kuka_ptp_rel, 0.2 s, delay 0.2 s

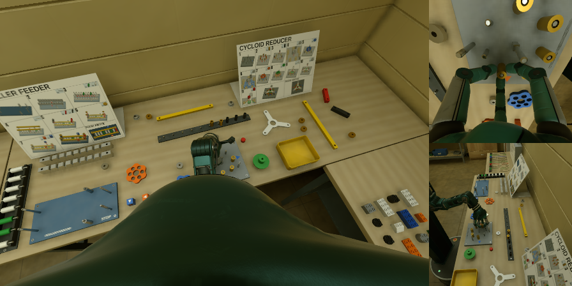R joints -2 -2 115 -13 -74 -161, 425 -11 43, 1 0 -100, -95 30 0, 19, tips 0 -17 152, 17 10 152, -14 8 151. Torso joints 716. Base. Camera 95 -5 792, 48 -4 -88, -8 -100 0

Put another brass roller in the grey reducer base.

PTP_REL {A1 0.03, A2 2.20, A3 2.56, A4 -0.07, A5 -4.79, A6 -0.63}
GRIP(25.6)
SET_index({index_x -2.1, index_y -0.3, index_z -0.3})
